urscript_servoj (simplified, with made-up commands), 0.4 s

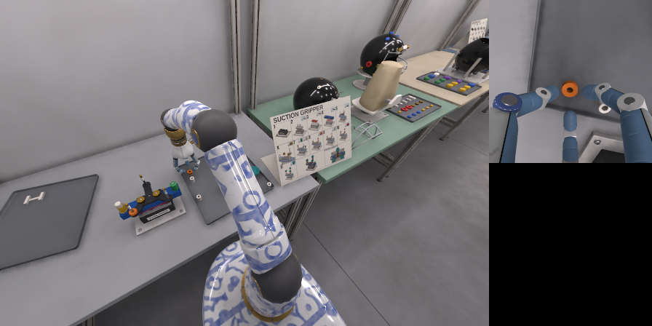R joints -1 42 8 77 -6 62 -158, 610 58 43, 0 0 -100, -98 21 0, 34, tips 0 -25 147, 22 13 146, -22 12 147. Torso joints 513. Base. Head -30 47. Camera 9 111 657, 59 -34 -73, -50 -87 0
servoj([-0.0155, 0.7374, 0.1413, 1.3400, -0.1023, 1.0744, -2.7642])
rq_move(194)
set_thumb([0.000, -0.025, 0.147])
set_index([0.022, 0.013, 0.146])
set_middle([-0.022, 0.012, 0.147])
set_torso([0.513])
set_base([0.000, 0.000, 0.0000])
set_head([-0.5244, 0.8191])

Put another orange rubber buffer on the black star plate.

servoj([-0.0161, 0.7401, 0.1412, 1.3458, -0.1043, 1.0606, -2.7620])
set_middle([-0.021, 0.012, 0.147])
